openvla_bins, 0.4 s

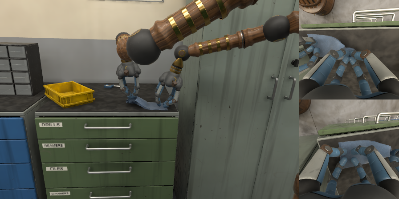R 68 21 1123, -33 89 30, -66 -45 60, 26, tips 0 -23 176, 22 0 176, 0 23 176, -22 0 176. L -94 -24 1116, 11 94 32, -68 31 -67, 5, tips 0 13 180, 13 2 180, -2 -11 181, -13 -2 180. Camera 1344, 3 -95 -31

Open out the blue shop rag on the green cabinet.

128 122 125 134 128 128 51 128 124 129 133 128 129 128 133 129 123 128 129 128 128 128 128 128 128 0 128 128 128 128 128 128 128 128 128 128 128 128
